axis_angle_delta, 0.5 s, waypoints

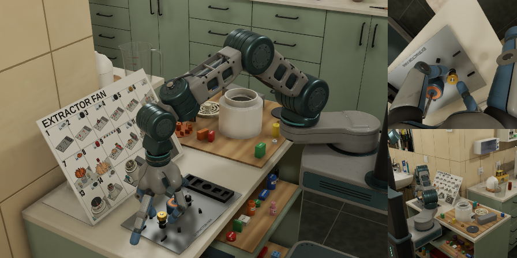R 389 522 46, 0 -1 -100, 100 8 0, 34, tips 0 -26 158, 125 0 137, 0 27 157, -125 0 137. Base. Camera -175 1287 797, 46 -75 -47, -86 -51 -1

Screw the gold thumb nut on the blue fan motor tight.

position: 0.0 0.0 0.0; rotation: 0.00 0.01 1.00 40.0; gripper: 3.3; thumb: 0.0 0.0 0.0; index: 0.0 0.0 0.0; middle: 0.0 -0.1 0.0; ring: 0.0 0.0 0.0
base: 0.0 0.0 0.0
